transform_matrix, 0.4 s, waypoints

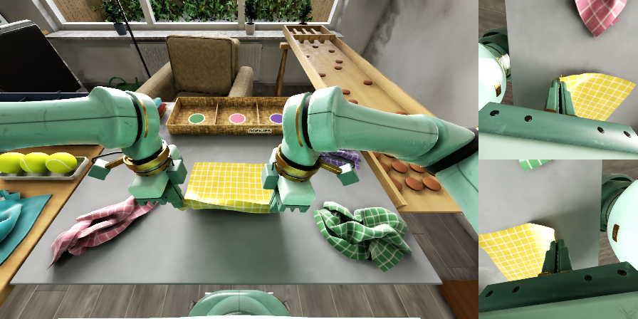R 354 -79 866, -15 10 -98, -99 -1 15, 2. L 369 140 859, -15 -10 -98, 99 -2 -15, 2. Base. Head 0 52. Camera 216 0 1205, 62 0 -78, 0 -100 0
right matrix: -0.001 -0.989 -0.147 0.354 -0.995 -0.015 0.103 -0.079 -0.104 0.147 -0.984 0.866; gripper: 0.002
left matrix: 0.004 0.989 -0.149 0.369 0.995 -0.020 -0.100 0.140 -0.102 -0.148 -0.984 0.859; gripper: 0.002
base: 0.000 0.000 0.000
head: -0.002 0.901

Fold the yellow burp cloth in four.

right matrix: -0.003 -0.986 -0.167 0.395 -0.995 -0.013 0.094 -0.086 -0.095 0.166 -0.981 0.879; gripper: 0.000
left matrix: 0.003 0.986 -0.169 0.402 0.996 -0.018 -0.092 0.134 -0.094 -0.168 -0.981 0.869; gripper: 0.000
head: -0.003 0.900
